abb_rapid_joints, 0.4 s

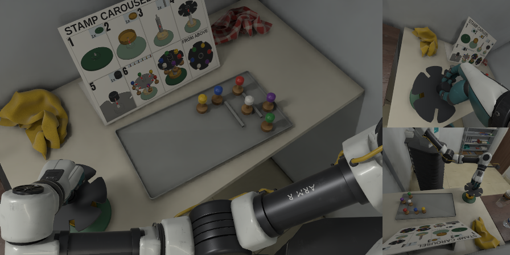R joints 44 -8 59 -44 -102 86, 574 -262 166, 1 0 -100, 1 -100 0, 21, tips 15 30 124, 24 65 125, 6 66 125, -10 43 56, -22 42 51. Torso joints 429. Base. Camera 322 15 885, -3 -52 -85, -100 3 2
MoveAbsJ [43.9,-8.3,59.2,-44.2,-102.3,85.7], vmax, fine, tool0;
g_MoveTo 20.8;
Set_thumb [14.9,29.6,124.1];
Set_index [23.6,64.7,124.8];
Set_middle [5.6,66.1,124.9];
Set_ring [-9.8,43.2,55.8];
Set_little [-22.0,41.6,50.8];
Set_torso [428.8];
Set_base [0.0,0.0,0.0];

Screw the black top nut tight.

MoveAbsJ [57.2,-7.0,35.2,-36.2,-112.0,117.9], vmax, fine, tool0;
g_MoveTo 5.9;
Set_thumb [17.0,46.2,119.2];
Set_index [22.5,57.4,122.7];
Set_middle [5.9,58.0,121.8];
Set_ring [-9.9,43.4,55.6];
Set_little [-21.5,41.2,51.1];
